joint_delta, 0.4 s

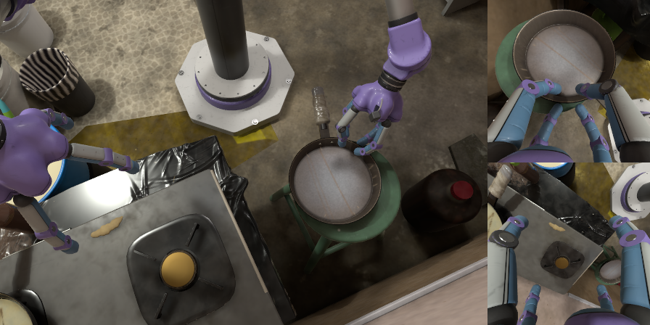R joints 35 7 75 131 142 33, 663 -322 869, 0 0 -100, 0 100 0, 195, tips 0 -110 179, 109 0 179, 0 109 179, -109 0 179. L joints 16 10 36 72 -51 67, 572 273 494, 38 -43 -82, 0 -89 46, 45, tips 0 32 179, 33 0 179, 0 -33 179, -33 0 179. Camera 889 -21 1411, -33 -1 -94, 20 98 -8

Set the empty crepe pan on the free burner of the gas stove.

R500500500501500500500 L565491369533544404484t500492500i492500500m500509500r506500500
